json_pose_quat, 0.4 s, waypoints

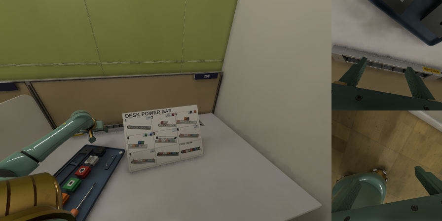R 358 -310 641, 0 0 -100, 0 -100 0, 110. L 366 724 845, 37 46 -81, -78 62 0, 78. Base. Head 37 29. Camera 182 55 1300, 70 53 -48, 61 -80 0
{"right": {"position": [0.358, -0.310, 0.641], "rotation": [0.000, 1.000, 0.000, 0.000], "gripper": 0.110}, "left": {"position": [0.366, 0.724, 0.845], "rotation": [0.279, -0.413, 0.857, 0.134], "gripper": 0.078}, "base": [0.000, 0.000, 0.000], "head": [0.650, 0.500]}

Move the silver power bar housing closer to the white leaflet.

{"right": {"position": [0.358, -0.310, 0.640]}, "left": {"position": [0.398, 0.808, 0.818], "rotation": [0.332, -0.403, 0.837, 0.162]}}
